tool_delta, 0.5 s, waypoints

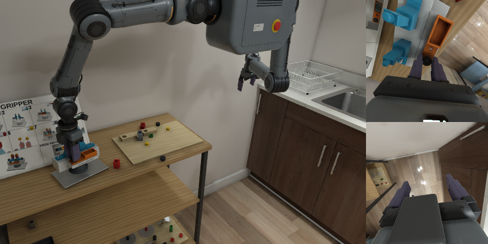R 423 611 1676, 3 95 31, 82 -21 54, 94. L -403 650 913, 0 100 0, 84 0 -55, 25. Base. Camera 775, 2 47 88, 100 -4 0

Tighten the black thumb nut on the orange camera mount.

R500500500 L500501500500500512515 B500500500
